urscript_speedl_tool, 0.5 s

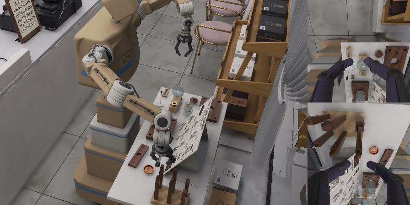R 106 1247 1015, 8 97 25, -95 0 31, 32, tips 0 -25 146, 0 24 146. L 246 1202 1835, 0 100 0, 96 0 -27, 21, tips 0 19 146, 0 -19 147. Base. Camera 1483, 3 66 75, 100 -5 0

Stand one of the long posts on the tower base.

speedl(in_tool([0.024, -0.002, 0.087, 0.00, 0.00, 0.00]), a=5) # right
rq_move(195) # right
set_thumb([0.000, 0.005, -0.001]) # right
set_index([0.000, -0.007, -0.001]) # right
speedl(in_tool([0.001, -0.001, 0.000, 0.00, 0.00, 0.00]), a=5) # left
rq_move(212) # left
set_thumb([0.000, 0.000, 0.000]) # left
set_index([0.000, 0.000, 0.000]) # left
set_base([0.000, 0.000, 0.000])
